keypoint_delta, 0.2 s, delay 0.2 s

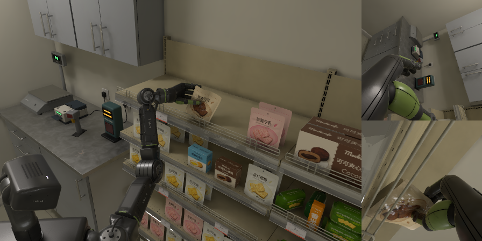R 79 504 1106, 95 11 -28, 28 0 96, 1, tips 20 39 124, 21 54 124, 4 55 125, -12 94 122, -28 95 107. L -741 552 806, 62 -12 77, 73 -28 -63, 96, tips 15 12 123, 21 -106 124, 4 -106 125, -13 -107 122, -28 -104 102. Camera 1991, 0 48 88, 100 -1 0

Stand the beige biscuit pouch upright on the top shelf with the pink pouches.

R484513509500506505497506496t500506498i499494497m500501500r500500500l500500500 L500500500500500500500500500
